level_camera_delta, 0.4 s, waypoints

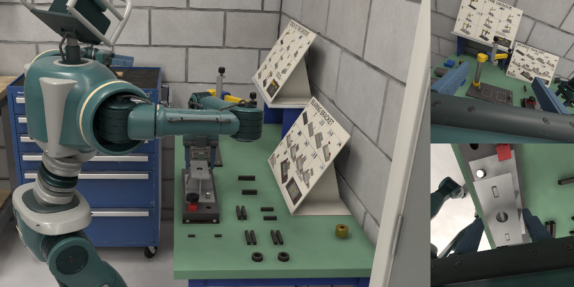R -24 637 1442, 0 100 0, 100 0 8, 68. L -302 393 1818, 99 12 11, 12 -8 -99, 110. Base. Camera 750, 1 36 93, 100 -4 0

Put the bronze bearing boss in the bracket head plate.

R561460468502517494500 L500500500 B500500500
